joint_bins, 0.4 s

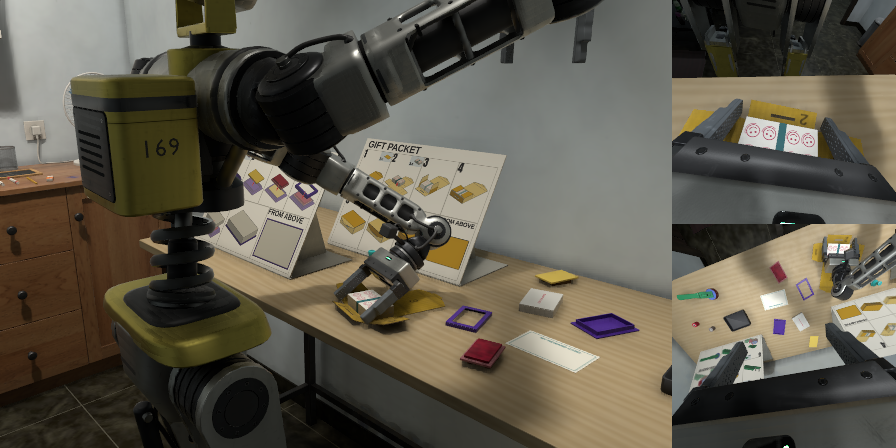R joints 124 39 -92 75 -69 115 -140, 463 -244 470, 0 0 -100, 0 100 0, 110. L joints 64 -10 -111 34 -63 107 -149, 320 18 20, -79 21 -57, 25 97 0, 110. Torso joints 484. Base. Camera -330 -755 461, 60 76 -27, 78 -62 -1

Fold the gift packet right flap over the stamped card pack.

130 130 120 134 133 122 137 246 134 136 130 146 129 120 138 254 128 128 128 128
